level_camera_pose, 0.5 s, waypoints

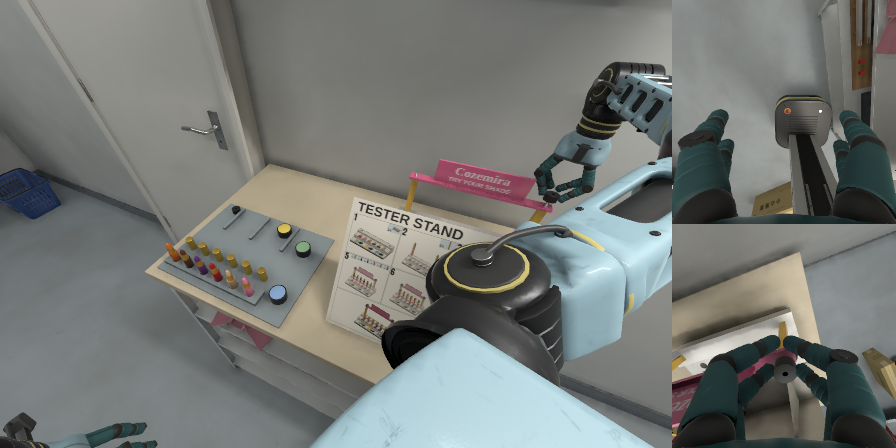R 500 374 489, -1 100 -5, 74 -3 -67, 2, tips 19 -11 128, 19 7 127, -19 20 130, -19 -18 130. L -352 545 13, 0 100 0, 64 0 77, 112, tips 19 66 131, 19 -66 131, -19 -66 131, -19 66 131. Base. Head -50 45. Camera 607, 0 70 71, 100 0 0
R625594372499600495574497433002t500500500i500500500m500500500r500500500 L412636253500600500564500577112t500500500i500500500m500500500r500500500 B500500500 E500500

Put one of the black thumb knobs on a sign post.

R625597372500600495574497433002t500500501i500499499m500489497r500512496
